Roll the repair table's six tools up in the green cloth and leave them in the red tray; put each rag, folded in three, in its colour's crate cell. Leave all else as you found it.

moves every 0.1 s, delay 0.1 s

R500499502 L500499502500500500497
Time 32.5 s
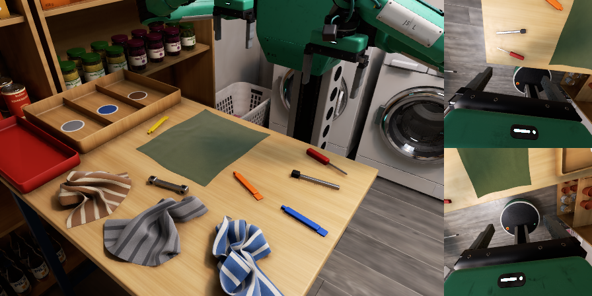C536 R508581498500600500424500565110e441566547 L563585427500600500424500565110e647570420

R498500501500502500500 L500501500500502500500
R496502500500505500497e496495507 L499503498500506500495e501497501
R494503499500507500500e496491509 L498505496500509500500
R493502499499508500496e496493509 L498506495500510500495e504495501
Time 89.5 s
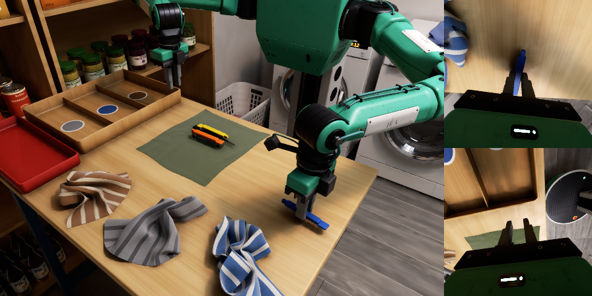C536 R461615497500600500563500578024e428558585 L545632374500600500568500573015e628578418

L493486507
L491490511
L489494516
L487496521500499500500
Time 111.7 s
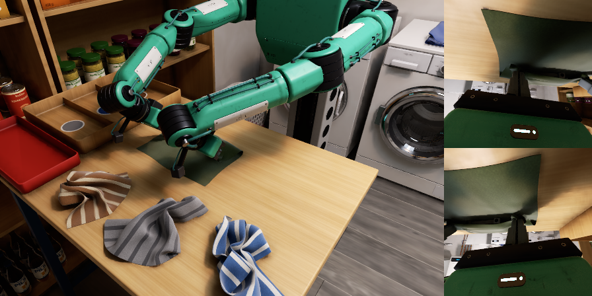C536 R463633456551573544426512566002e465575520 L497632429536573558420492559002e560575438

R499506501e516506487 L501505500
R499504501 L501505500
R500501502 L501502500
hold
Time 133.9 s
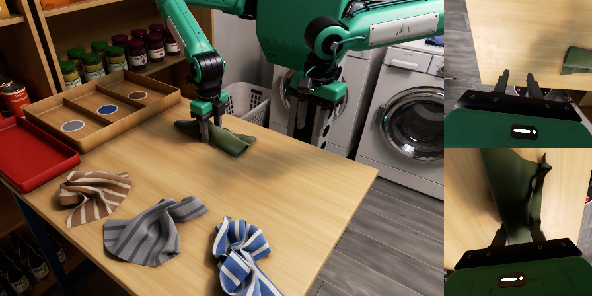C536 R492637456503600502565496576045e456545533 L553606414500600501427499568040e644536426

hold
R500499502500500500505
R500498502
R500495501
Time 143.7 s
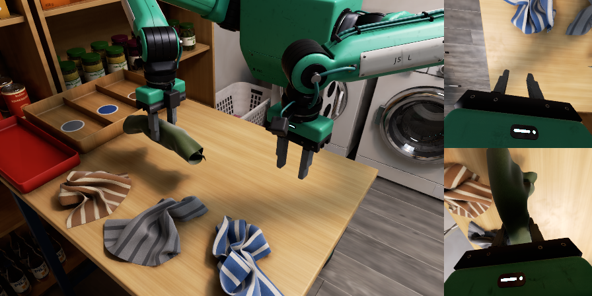C536 R465611417495600494562508578042e437531505 L536605376500600501427499568040e627536388

B506501500
B507502500
B508503500
B509503500
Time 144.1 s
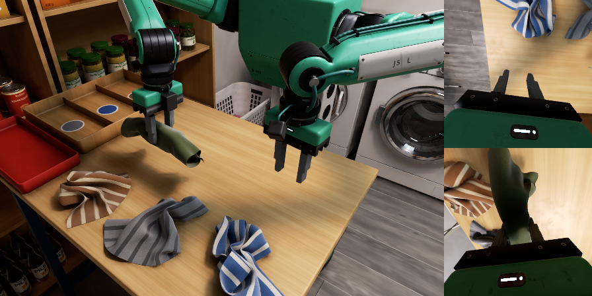C536 R463611414495600494562508578042e436531503 L534606374500600501427500568040e626536386

B509502500
B509502500
B509503500
B508503500
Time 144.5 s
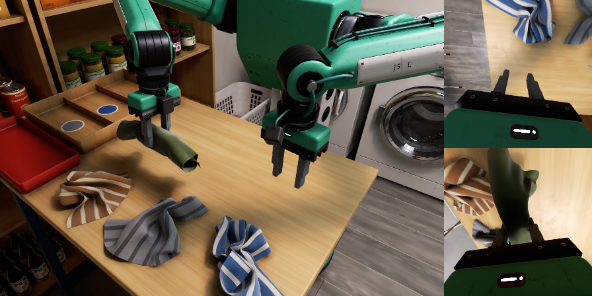C536 R462611411495600494562508578042e434531499 L533606370500600501427499568040e624536383

B507502500
B506501500
B504501500
hold
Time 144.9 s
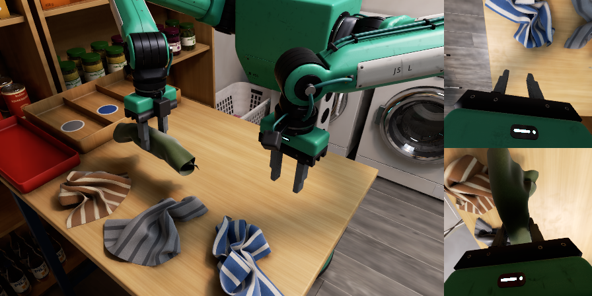C536 R461611408495600494562508578042e433531496 L531606367500600501427499568040e623536379

hold
hold
hold
hold
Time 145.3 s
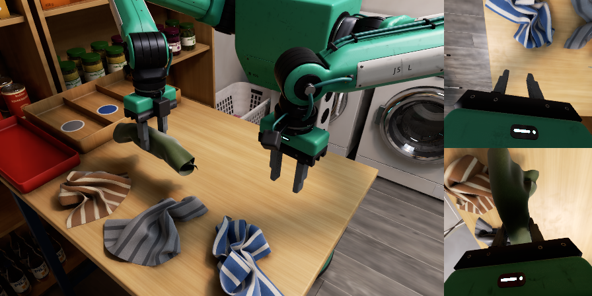C536 R461611408495600494562508578042e433531496 L532605367500600501427499568040e623536379

hold
R491498503499500501500
R482498505
R476498507498500501500
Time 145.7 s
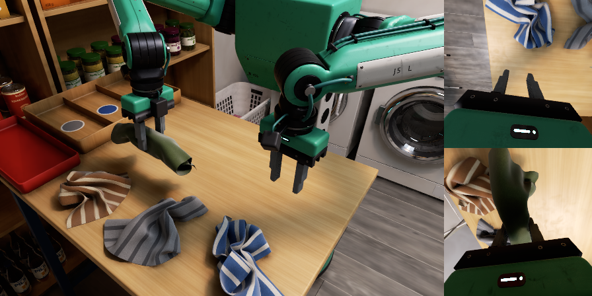C536 R458611408494600493562509578042e432531497 L532606367500600501427499568040e623536379

R473498508498500502500
R470497508497500503500
R468497508497500503500
R466498509498499503500
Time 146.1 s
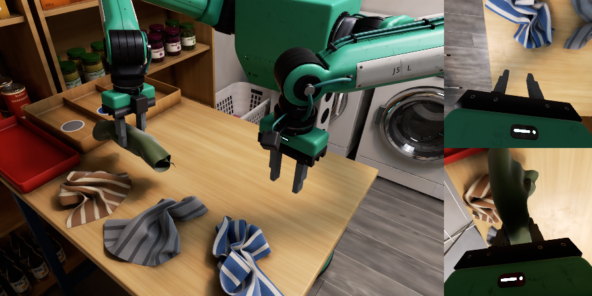C536 R446610410491599489562514577042e428532503 L531606367500600501427499568040e623536379

R464498510497499503500e490503516
R463497510497500503500e491502516
R462496510497500503500e491504516
R462497510497500503500e490506516
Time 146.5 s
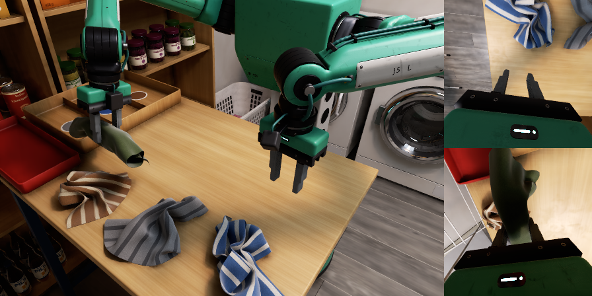C536 R429610414487598485560519577042e423533510 L531606367500600501427499568040e623536379

R462497510497500503500e491506515
R462497510497500503500e492506514
R463497509497500503500e493507513
R464498509497500503500e493507512
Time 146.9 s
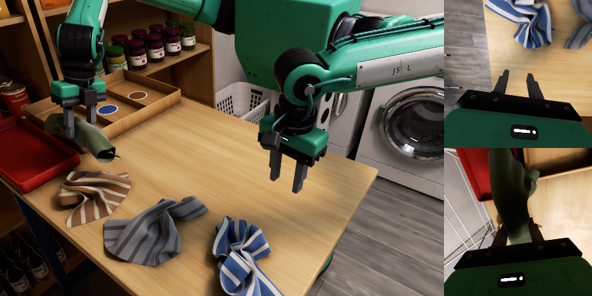C536 R412609417483597481559525576042e419535518 L531606367500600501427499568040e623536379

R465498510497500503500e493507512
R466499512497500503500e493508513
R465501513497500503500e493509513
R464503513496500503500e493510512
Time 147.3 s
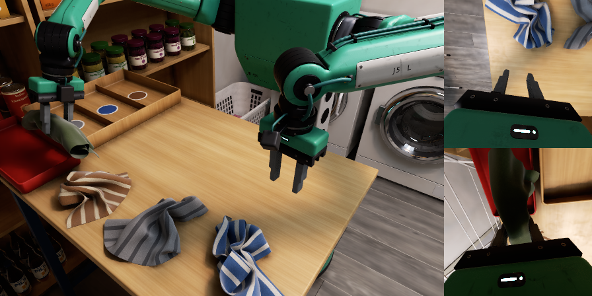C536 R396609421480595477558531575042e415537525 L531606367500600501427499568040e623536379

R462505513496500503500e494510512
R462506514496500503500
R463507514497500503500
R465508513497500503500
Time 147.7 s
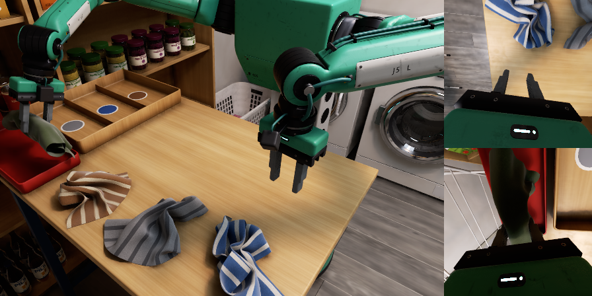C536 R379612426476593471557537573042e412542531 L531606367500600501427499568040e623536379

R467507512497500503500
R470506512497500503500
R474505511497500503500
R478504510498500503500
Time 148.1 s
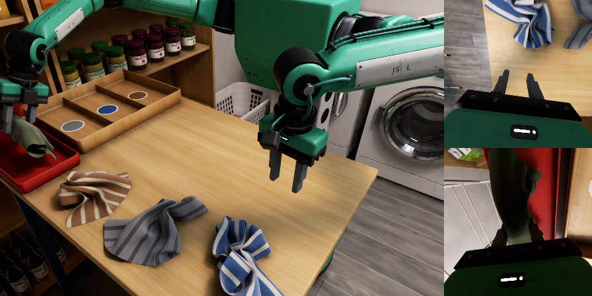C536 R365616431472590467555543572042e410547535 L531606367500600501427500568040e623536379

R484503506498500502500
R492500503
hold
hold
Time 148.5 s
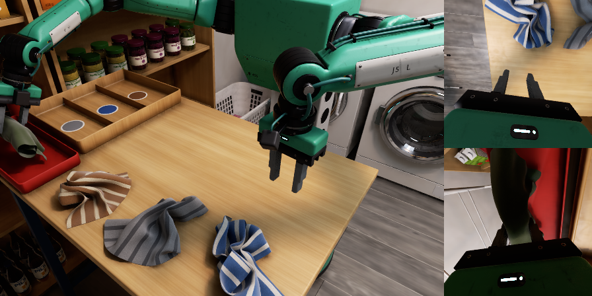C536 R358618433470589466554545571042e409550537 L531606367500600501427500568040e623536379

hold
hold
hold
R502498500
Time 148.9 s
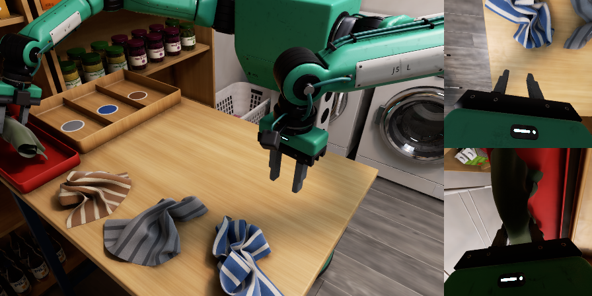C536 R358618433470589466554545571042e409550537 L531606367500600501427500568040e623536379

hold
hold
hold
hold
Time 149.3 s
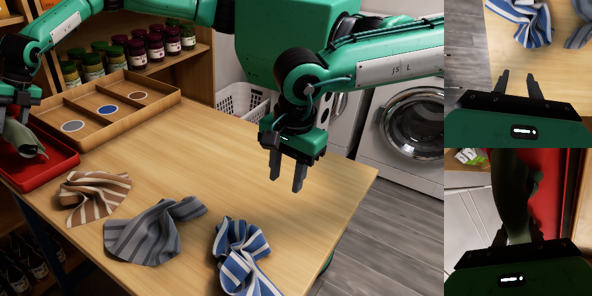C536 R359618433470589466554545571042e409550537 L531606367500600501427500568040e623536379

hold
R500498500
R498499499
R497499498
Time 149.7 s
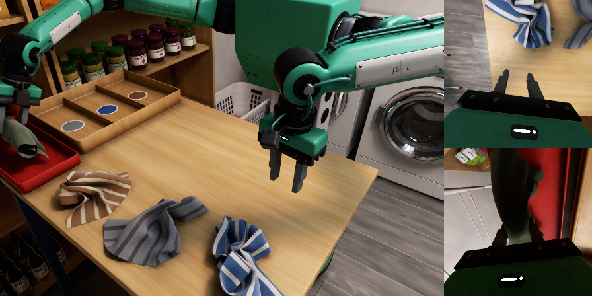C536 R358618432470589466554545571042e409550537 L531605367500600501427500568040e623536379

R497499497
R497499497
R497499497
R496498498
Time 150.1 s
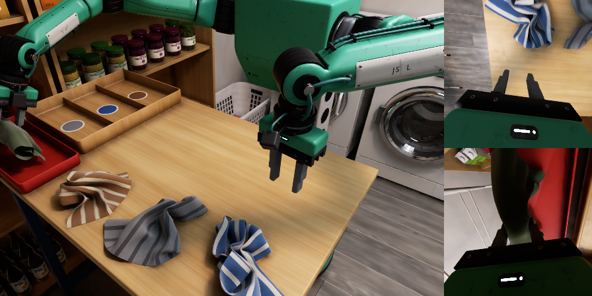C536 R357618431471589466554545571042e409551535 L531606367500600501427500568040e623536379

R497498498
R497499498
R497500497
R497500497
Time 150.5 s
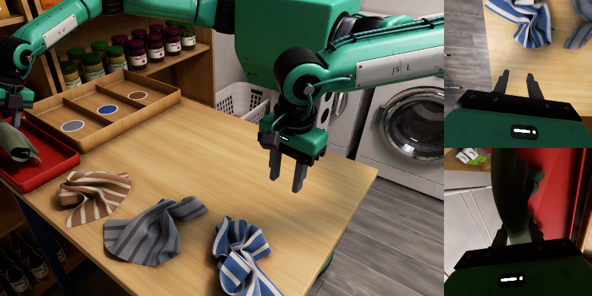C536 R355619429470589466554545571042e409552532 L531606367500600501427500568040e623536379

R496500498
R496500498
R497500498
R499502500
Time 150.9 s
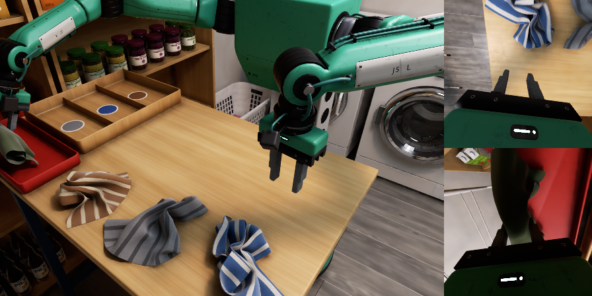C536 R353620428471589466554545571042e409553530 L531606367500600501427500568040e623536379

R500504501
R501504501
R501504501
R501504501e501501494
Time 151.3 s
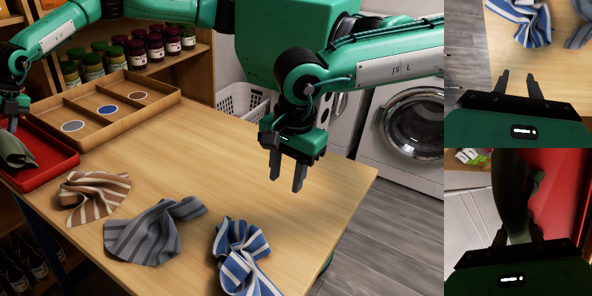C536 R352622428470589465554545571042e409555529 L531606367500600501427500568040e623536379

R501503501
R502502500
R502504500
R501504500
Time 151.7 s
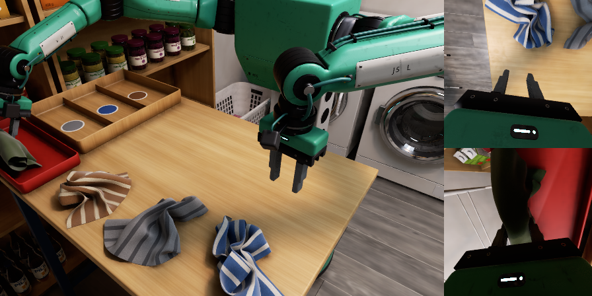C536 R353624427470589466554545571042e410555528 L531606367500600501427500568040e623536379

R501504501
R502503503
R503503505
R504502505
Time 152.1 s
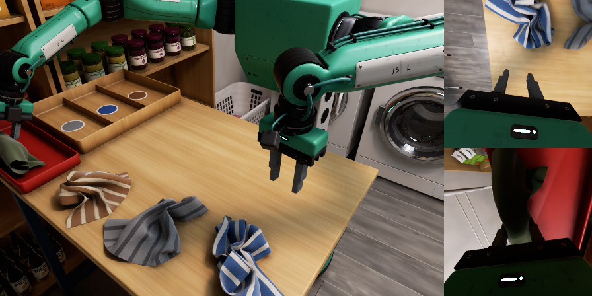C536 R353627428470589466554545571042e409556528 L531606367500600501427500568040e623536379

R505501505
R505500505
R504500505
R504500504
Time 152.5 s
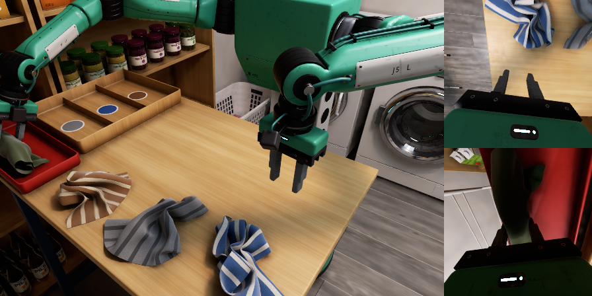C536 R354628430470589466554545571042e409556531 L531606367500600501427500568040e623536379

R504501504
R505501505
R505500505
R504500505
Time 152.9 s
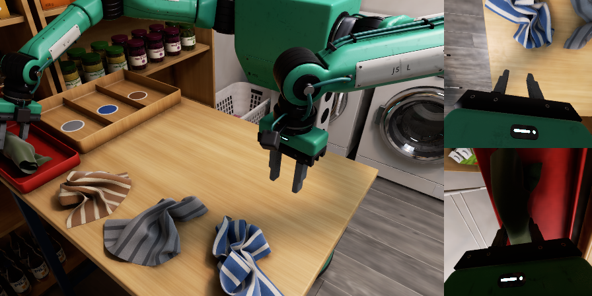C536 R356629431470589465554546571042e409555533 L531606367500600501427500568040e623536379

R504501505
R504501505
R504500505
R505500505
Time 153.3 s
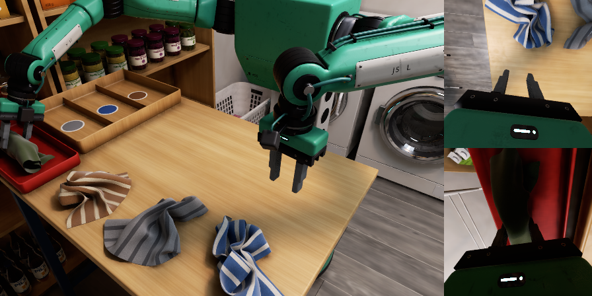C536 R357630433470589465554545571042e408555535 L531606367500600501427500568040e623536379

R505500505
R504500505
R504500505
R504500505
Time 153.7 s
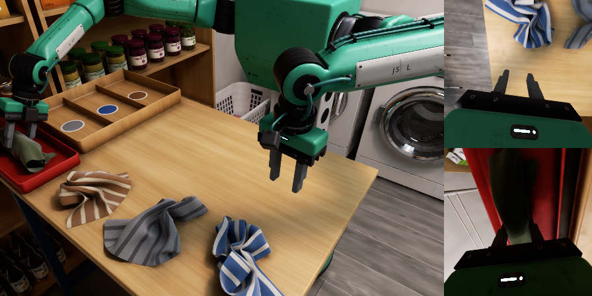C536 R359631435470589466554545571042e408555537 L531606367500600501427500568040e623536379

R504500504
R504501504
R504501504
R503500503
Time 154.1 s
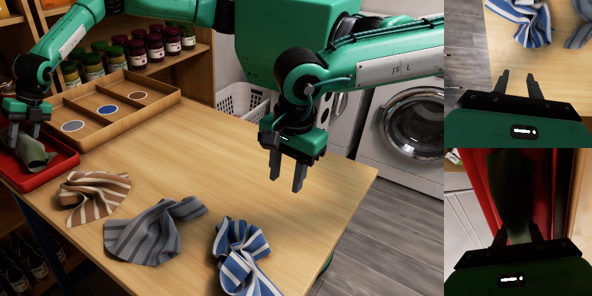C536 R360632437470589466554545571042e408555539 L531606367500600501427500568040e623536379

R502499502
hold
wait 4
R501499501
R502500502
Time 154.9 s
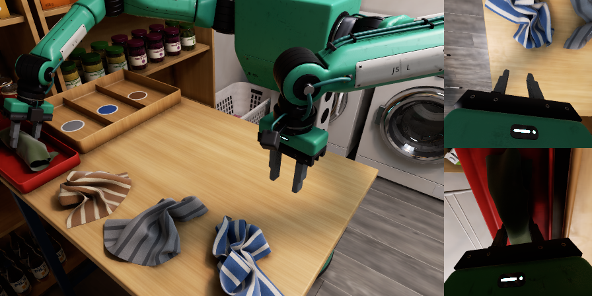C536 R360633437470589466554545571042e408555540 L531606367500600501427500568040e623536379

R502501502
R502501502
R501501502
R501499501500500500505
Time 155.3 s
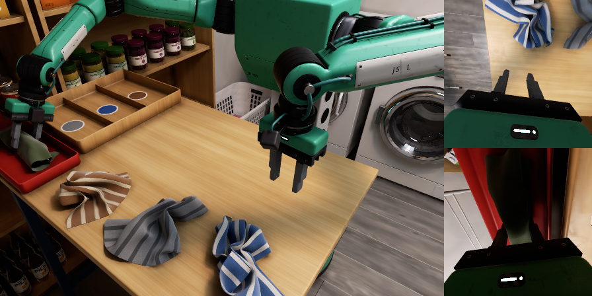C536 R361633437470589465554546571042e408555540 L531605367500600501427500568040e623536379

R500499500
hold
hold
hold
hold
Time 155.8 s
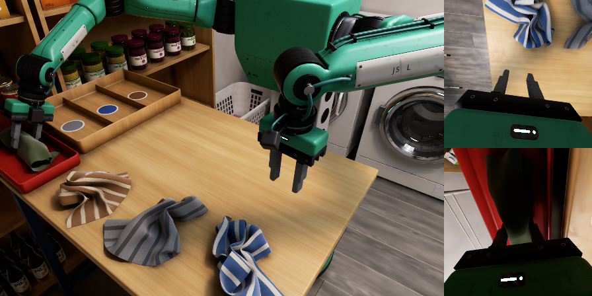C536 R361633437471589466554545571042e408555540 L531606367500600501427500568040e623536379

R500499501500500500490
R499498500
R499498499500500500515
R499497498500500500510
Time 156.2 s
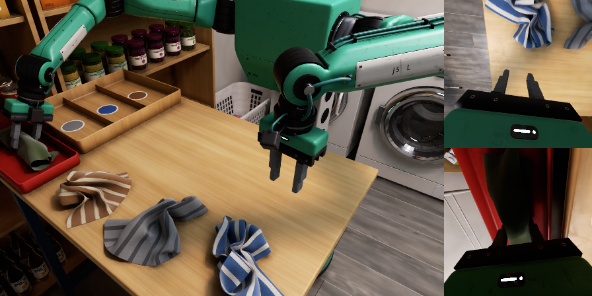C536 R360633437471589466554545571042e408555540 L531606367500600501427500568040e623536379

R499498499500500500512
R498499498
R499499499500500501505
R499498499
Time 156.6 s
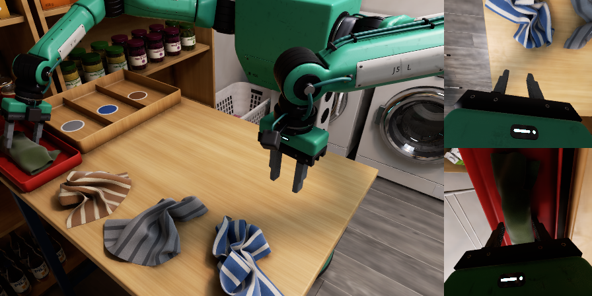C536 R360632436471589466554545571061e408555538 L531605367500600501427500568040e623536379

R500498499500500500503
R501494501
R502490503
R504484505
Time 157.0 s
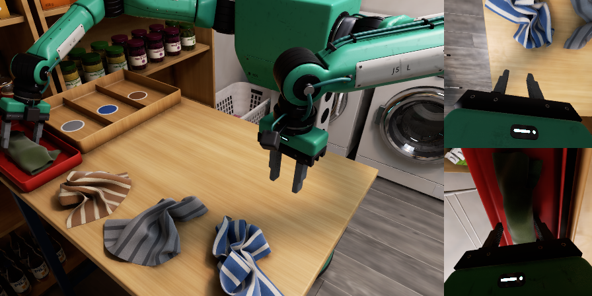C536 R359631436471589466554545571069e408555538 L531606367500600501427500568040e623536379

R506480507500500501503
R506479506
R505479504
R505479502500500499500
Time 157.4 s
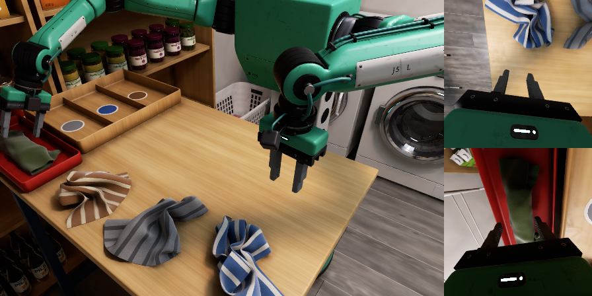C536 R361624438470589466554546571072e408551542 L531605367500600501427500568040e623536379

R506477501501500498500
R507476499503500497500
R508474496504500497500
R509475495504500497500e505486485
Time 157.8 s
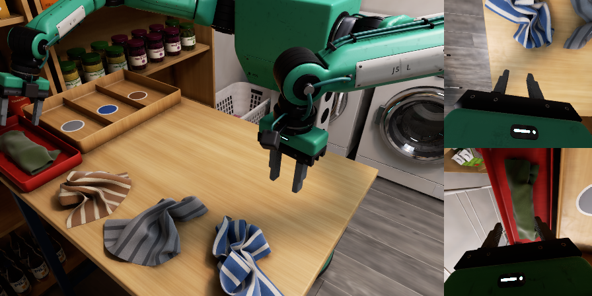C536 R363614438472590467555543572072e409547543 L531605367500600501427500568040e623536379

R509478496504500497500e505488486
R508481498503501497500
R506485499503501497500
R502491500
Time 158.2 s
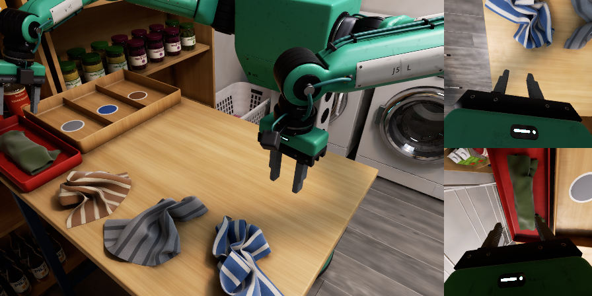C536 R367605436477593473557536574072e411542539 L531606367500600501427500568040e623536379

hold
hold
hold
hold
